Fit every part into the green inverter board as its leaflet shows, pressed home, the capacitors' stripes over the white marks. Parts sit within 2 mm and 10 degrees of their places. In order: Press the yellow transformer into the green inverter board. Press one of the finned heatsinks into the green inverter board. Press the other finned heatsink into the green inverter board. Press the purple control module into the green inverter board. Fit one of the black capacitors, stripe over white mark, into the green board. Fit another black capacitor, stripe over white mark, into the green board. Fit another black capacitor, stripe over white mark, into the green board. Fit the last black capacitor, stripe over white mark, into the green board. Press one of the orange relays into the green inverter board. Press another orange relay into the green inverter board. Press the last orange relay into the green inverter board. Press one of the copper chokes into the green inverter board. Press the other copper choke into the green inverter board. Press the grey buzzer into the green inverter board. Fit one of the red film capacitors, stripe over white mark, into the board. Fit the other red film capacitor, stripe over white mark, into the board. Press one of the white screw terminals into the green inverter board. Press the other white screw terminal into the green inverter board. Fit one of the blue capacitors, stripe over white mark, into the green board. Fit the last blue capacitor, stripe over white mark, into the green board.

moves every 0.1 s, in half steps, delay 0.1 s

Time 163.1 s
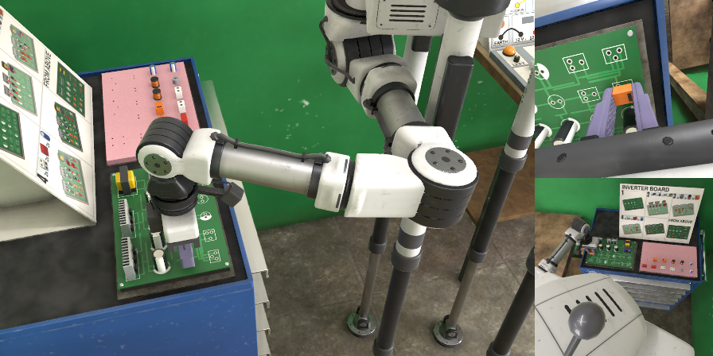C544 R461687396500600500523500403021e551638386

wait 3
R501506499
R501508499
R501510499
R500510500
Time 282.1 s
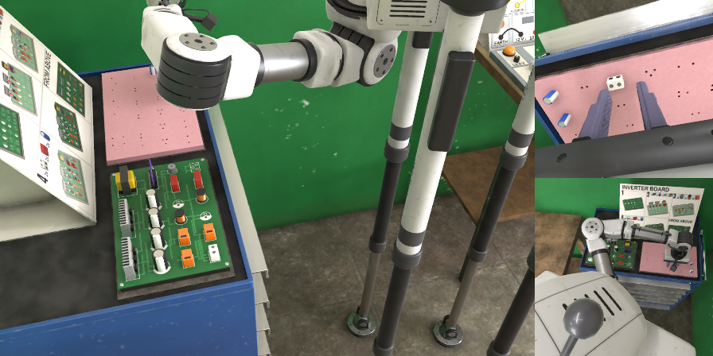C544 R445681509500600500523500403032e468615422

R497528509
R501526501e496506501
R501524499
R501520499
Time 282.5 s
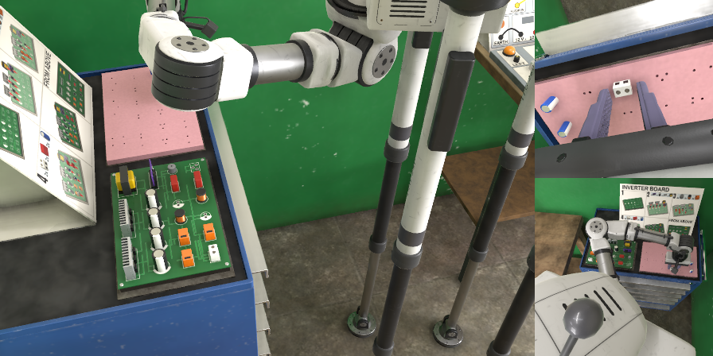C544 R445686510500600500523500403032e467617423

R501516499
R500512500
hold
hold
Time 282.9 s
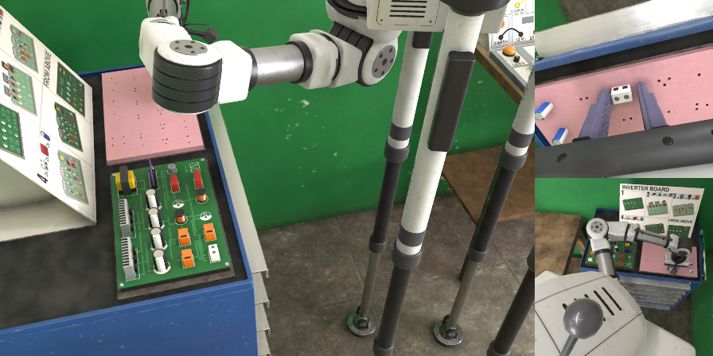C544 R445689510500600500523500403032e466618423

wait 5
R500504500
hold
hold
hold
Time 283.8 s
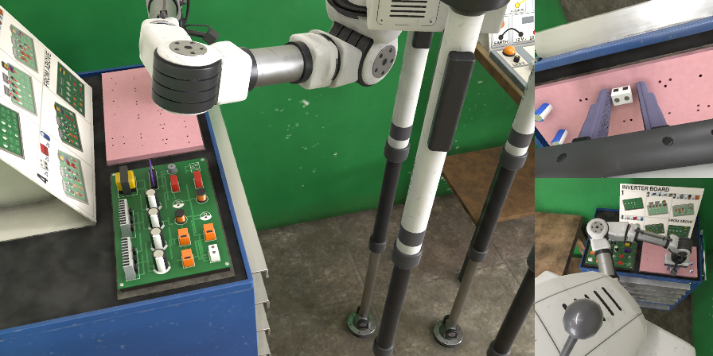C544 R445690510500600500523500403032e466618423

hold
R501498501500500500468
hold
hold
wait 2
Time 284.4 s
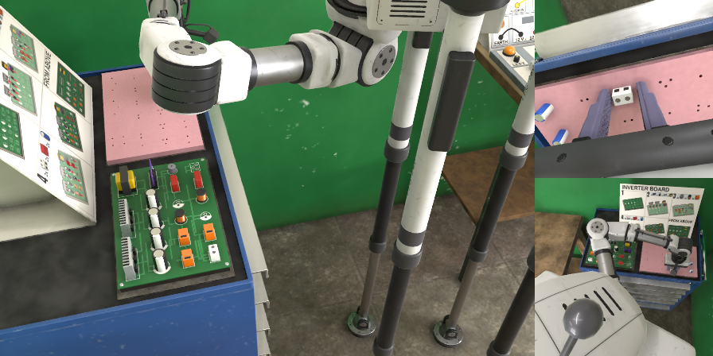C544 R445689510500600500523500403023e466618423

hold
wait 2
R500494500
R500486500
R500476500
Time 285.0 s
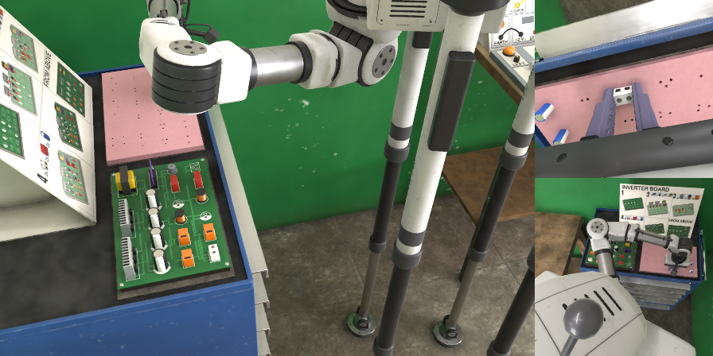C544 R445689510500600500523500403021e466618423

R500472500
R503470491
R507470482
R508478472e527486476
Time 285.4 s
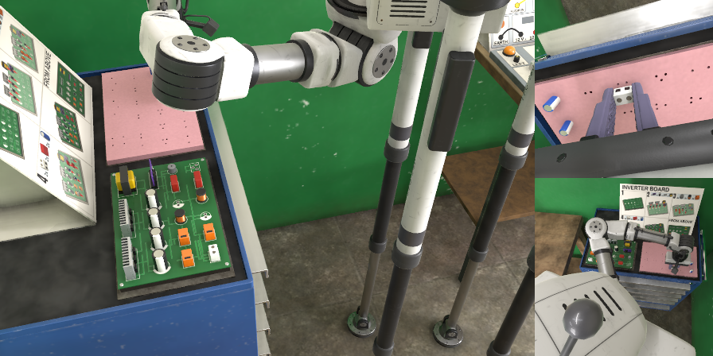C544 R446683509500600500523500403021e468616421

R510488462e531490469
R510494453e535498462
R508496446e541502456
R512500439e549504453
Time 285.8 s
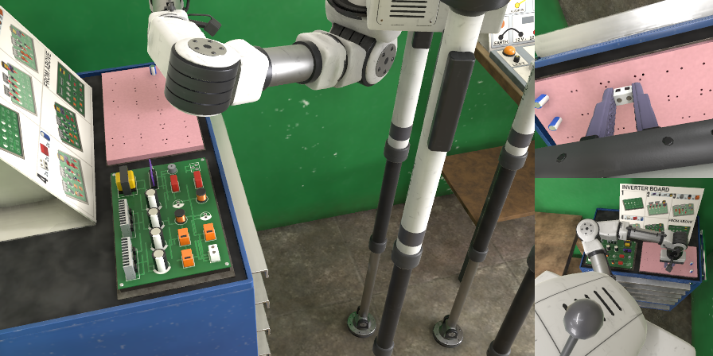C544 R447680501500600500523500403021e476615413

R517500435
R519500432
R519500432
R519500432
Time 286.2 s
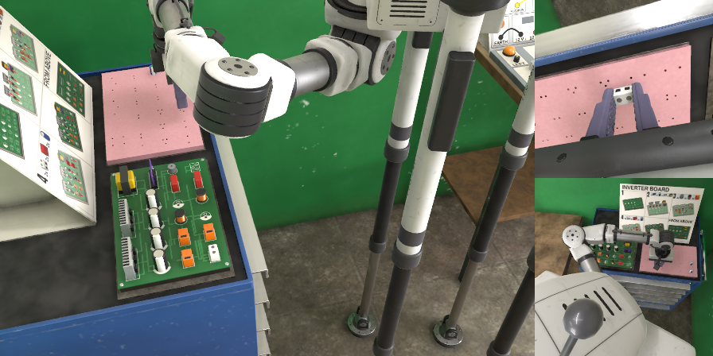C544 R451680487500600500523500403021e488617403

R518500436e566504461
R517498441
R514498446
R512500448
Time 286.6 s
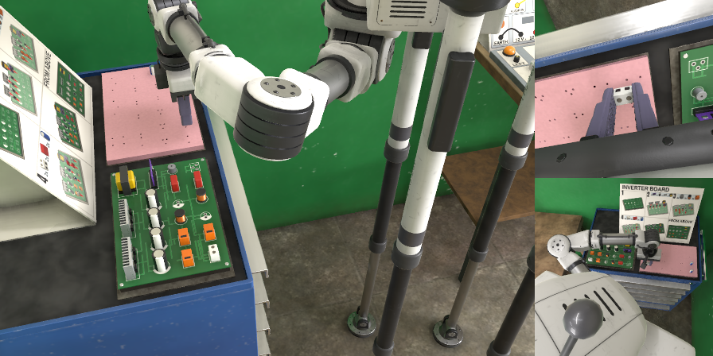C544 R454680474500600500523500403021e501618395

R511500449
R512500450
R514500452
R511502455e548504486
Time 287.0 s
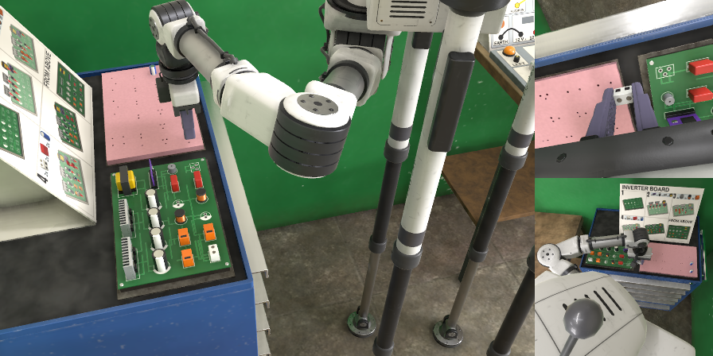C544 R457680463500600500523500403021e513621391

R510502459
R510506465
R510510470
R506512477
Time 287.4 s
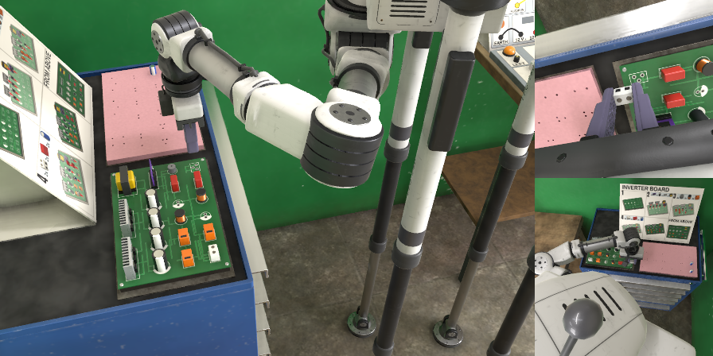C544 R459681455500600500523500403021e521623388

R503514483
R500516489
R500516494
R501514499
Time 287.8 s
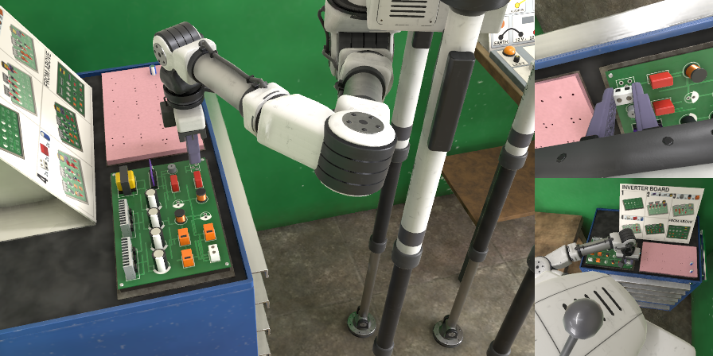C544 R459684452500600500523500403021e523625388

R501512499
hold
hold
hold
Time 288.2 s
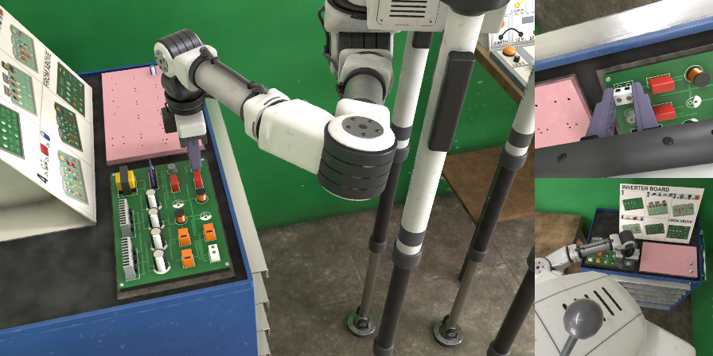C544 R460686452500600500523500403021e523626387

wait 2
R500502500
R500506500
R500508500
R500510500
R500510500
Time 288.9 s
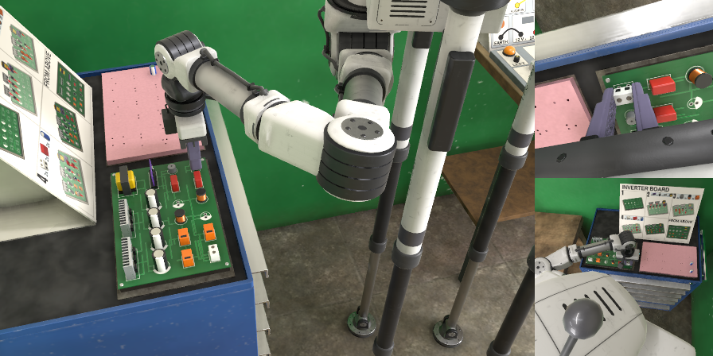C544 R459687452500600500523500403021e523626387

R500510500
R500510500
R500510500
R501510501
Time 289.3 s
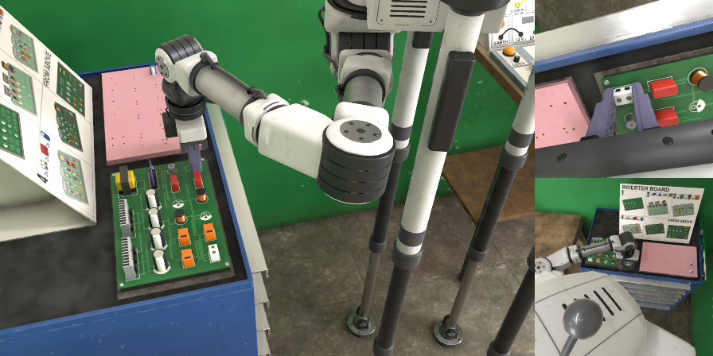C544 R459688452500600500523500403021e523627387

hold
hold
hold
R501508501
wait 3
R499502501
R500502503
R500500503
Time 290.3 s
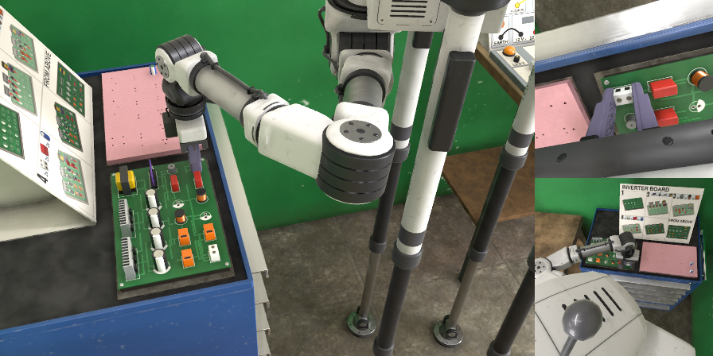C544 R459688452500600500523500403021e523627387

R500498503
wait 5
R500500500500500500500
hold
hold
hold
R500500500500500500514
R500500500500500500509
hold
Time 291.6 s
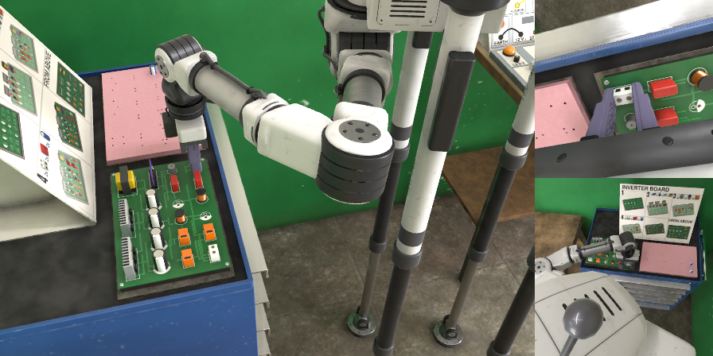C544 R459688452500600499523499403021e523627387

hold
hold
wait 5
R500494500
R500490500
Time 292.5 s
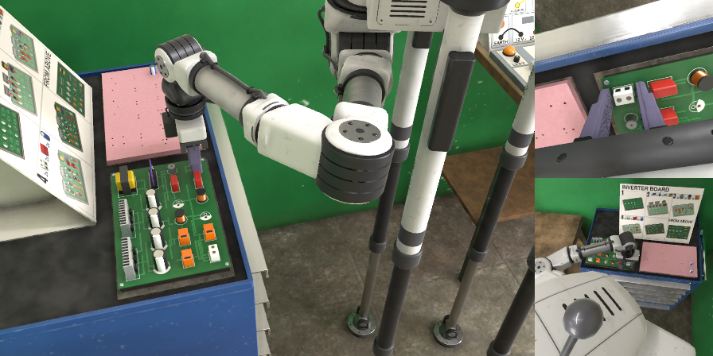C544 R459688452500600499523499403030e523627387

hold
hold
hold
R501496501
R501490501
